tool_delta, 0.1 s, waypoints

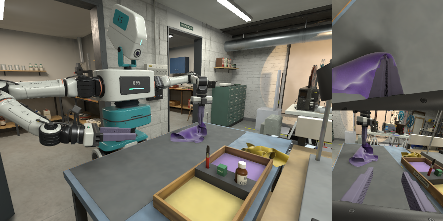R -147 219 608, 87 17 46, 47 -1 -88, 64. L 221 285 1000, 0 100 0, 97 0 22, 2. Base. Camera 364, 0 20 98, 100 1 0

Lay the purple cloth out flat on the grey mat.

R500500501 L506501501500500532498 B500500500
